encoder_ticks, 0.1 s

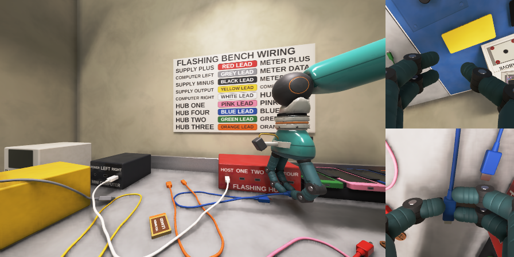R joints 46 107 -31 134 95 -73 69, 347 -353 37, 1 0 -100, 94 -35 1, 7, tips 0 -13 129, 12 10 130, -12 11 130. L joints 102 129 -58 127 -68 91 144, 336 436 235, 19 9 -98, -44 90 0, 24, tips 0 21 146, 12 -20 147, -12 -20 147. Torso joints 406. Base. Head -25 0. Camera 180 -38 187, 91 -42 0, -42 -91 0
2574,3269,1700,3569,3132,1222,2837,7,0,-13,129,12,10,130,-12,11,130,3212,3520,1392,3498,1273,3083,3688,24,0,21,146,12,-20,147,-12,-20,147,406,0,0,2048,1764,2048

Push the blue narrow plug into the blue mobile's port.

2541,3367,1673,3563,3185,1314,2749,0,0,-6,125,12,5,128,-12,4,127,3212,3519,1392,3498,1273,3083,3688,24,0,21,146,12,-19,147,-12,-20,147,406,0,0,2048,1764,2048
